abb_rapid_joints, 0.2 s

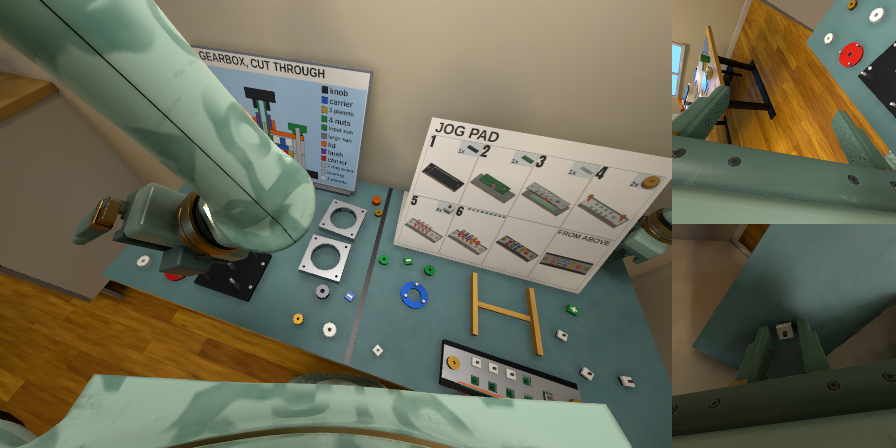R joints 87 70 -110 57 -93 71 104, 446 -624 788, 2 2 -100, -63 78 0, 28. L joints 152 -1 -134 138 156 -105 139, 291 242 1047, 3 85 -53, 20 -52 -83, 110. Torso joints 288. Base. Camera 158 3 1311, 56 3 -83, 5 -100 0
T_ROB_R: MoveAbsJ [87.0,70.2,-110.2,56.6,-93.2,71.2,104.2], vmax, fine, tool0;
T_ROB_R: g_MoveTo 28.4;
T_ROB_L: MoveAbsJ [152.2,-0.5,-134.1,137.9,156.5,-105.1,139.4], vmax, fine, tool0;
T_ROB_L: g_MoveTo 110.0;
Set_torso [287.8];
Set_base [0.0,0.0,0.0];

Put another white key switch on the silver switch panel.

T_ROB_R: MoveAbsJ [87.1,70.2,-110.2,56.8,-93.4,71.3,104.4], vmax, fine, tool0;
T_ROB_R: g_MoveTo 0.4;
Set_base [0.0,-0.1,0.0];
